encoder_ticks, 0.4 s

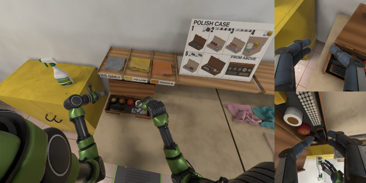R joints -29 -3 119 -3 -64 -129, 473 65 934, 9 57 -82, -99 15 -1, 33, tips 0 -26 146, 12 25 147, -12 25 147. L joints 32 -6 126 49 -86 72, 521 368 980, 67 23 -70, 32 -95 0, 45, tips 0 32 145, 12 -30 147, -12 -30 147. Torso joints 634. Base. Camera 105 11 1631, 59 9 -80, 14 -99 0
1714,2018,3398,2011,1316,583,33,0,-26,146,12,25,147,-12,25,147,2407,1976,3486,2601,1069,2867,45,0,32,145,12,-30,147,-12,-30,147,634,0,0,2048

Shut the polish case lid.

1864,1917,3501,2103,1338,532,34,0,-26,146,12,25,147,-12,25,147,2299,1926,3527,2577,1180,2856,45,0,31,145,12,-30,147,-12,-31,147,634,0,0,2048
